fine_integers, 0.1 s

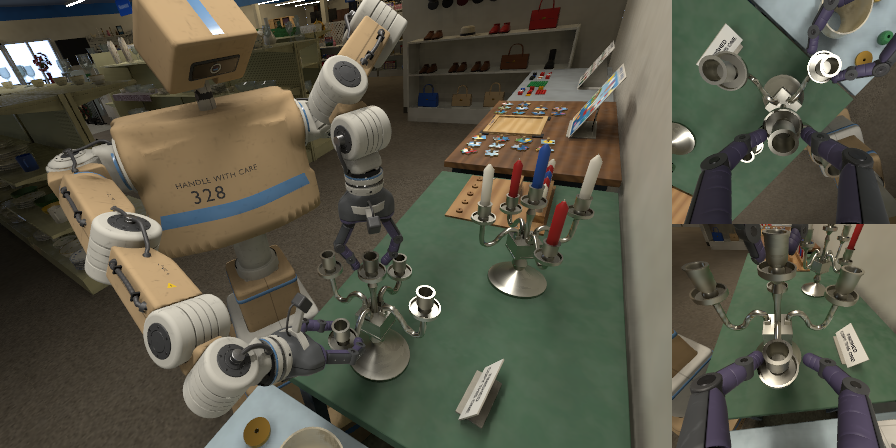R 480 57 180, -31 78 -54, 93 37 0, 44, tips 0 -31 146, 0 30 147. L 425 155 261, 0 -1 -100, -35 -94 1, 38, tips 0 27 146, 0 -27 146. Base. Camera 833 -73 637, -78 33 -53, 45 88 -12
48040,5724,18020,-12464,-18464,-6768,4420,0,-3116,14554,0,2964,14650,42530,15516,26146,30843,-5585,-47,3801,0,2749,14588,0,-2711,14648,0,0,0

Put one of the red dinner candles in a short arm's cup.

48033,5717,18014,-12465,-18462,-6770,4739,0,-3263,14553,0,3163,14644,42549,15518,26138,30844,-5583,-45,4188,0,2904,14583,0,-2899,14642,0,-1,1
